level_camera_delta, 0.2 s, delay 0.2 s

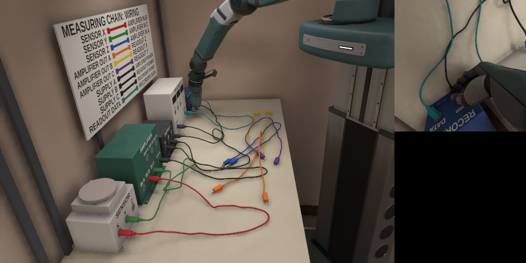R -60 519 1365, -19 61 77, -11 77 -63, 9, tips 16 35 124, 23 60 125, 6 58 125. Base. Camera 567, -4 44 90, 100 9 0

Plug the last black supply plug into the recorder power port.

R496499502501500500491t501525490i498487495m499488494 B500500500
